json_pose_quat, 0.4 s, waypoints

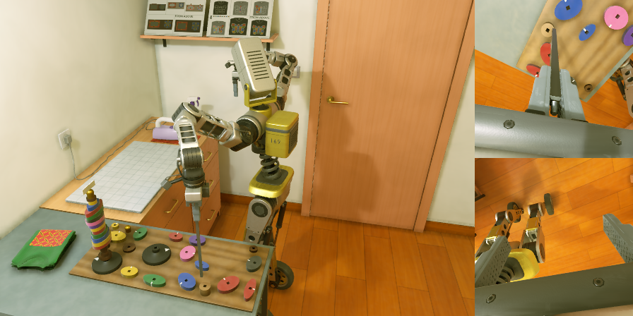R 272 -297 1256, 0 0 -100, 0 -100 0, 110. L -11 688 1175, 0 0 -100, 44 -90 0, 9. Base. Camera -535 1504 1894, 37 -80 -47, -91 -41 -2
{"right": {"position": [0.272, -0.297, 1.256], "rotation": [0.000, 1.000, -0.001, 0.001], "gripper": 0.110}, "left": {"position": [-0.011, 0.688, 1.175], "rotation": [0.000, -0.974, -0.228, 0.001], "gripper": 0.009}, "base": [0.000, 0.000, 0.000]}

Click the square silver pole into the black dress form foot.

{"right": {"position": [0.273, -0.297, 1.256]}, "left": {"position": [0.058, 0.658, 1.195], "rotation": [0.002, -0.841, -0.542, 0.001], "gripper": 0.000}}
